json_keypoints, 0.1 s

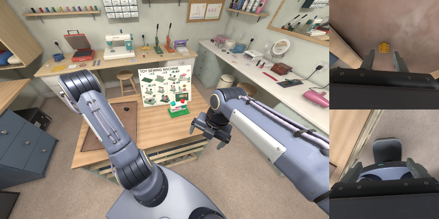R 307 29 262, 0 0 -100, 0 -100 0, 110. L 135 676 57, 0 0 -100, 10 -99 0, 46. Base. Camera 36 47 691, 54 37 -75, 57 -82 0
{"right": {"points": [307.3, 28.7, 382.5, 307.1, 93.5, 262.4, 307.1, -36.5, 262.6]}, "left": {"points": [134.9, 675.9, 177.0, 138.3, 643.2, 57.0, 131.5, 708.4, 57.0]}, "base": [0.0, 0.0, 0.000]}

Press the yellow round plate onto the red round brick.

{"right": {"points": [307.4, 28.8, 382.5, 307.0, 93.7, 262.4, 307.0, -36.3, 262.6]}, "left": {"points": [135.4, 675.3, 177.2, 138.7, 642.8, 57.1, 132.0, 708.0, 57.2]}}
